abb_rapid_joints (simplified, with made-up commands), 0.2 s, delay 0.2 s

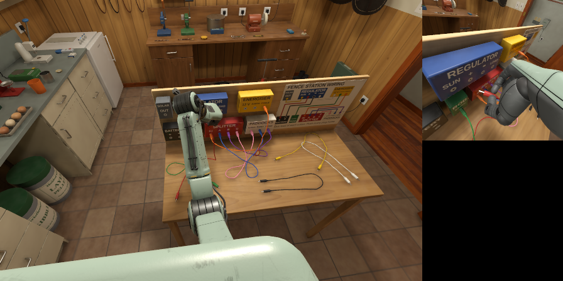R joints -96 39 91 -28 -99 66, 87 706 268, -16 30 -94, 91 42 -2, 0, tips 23 42 128, 24 67 131, 8 54 76, -13 51 68. Torso joints 729. Base. Head 83 48. Camera 39 78 847, 8 66 -74, 99 -12 0
MoveAbsJ [-96.1,39.1,90.6,-28.3,-98.5,66.1], v10, fine, tool0;
g_MoveTo 0.0;
Set_thumb [23.4,41.6,128.5];
Set_index [24.5,66.9,131.4];
Set_middle [8.3,53.8,76.1];
Set_ring [-13.5,51.5,68.3];
Set_torso [728.6];
Set_base [0.0,0.0,0.0];
Set_head [83.2,48.0];

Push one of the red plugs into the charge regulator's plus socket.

MoveAbsJ [-99.8,41.4,84.1,-37.7,-100.2,80.5], v200, fine, tool0;
Set_thumb [24.2,45.8,126.8];
Set_index [25.7,62.3,128.6];
Set_middle [8.3,53.8,76.9];
Set_ring [-13.4,51.5,68.4];
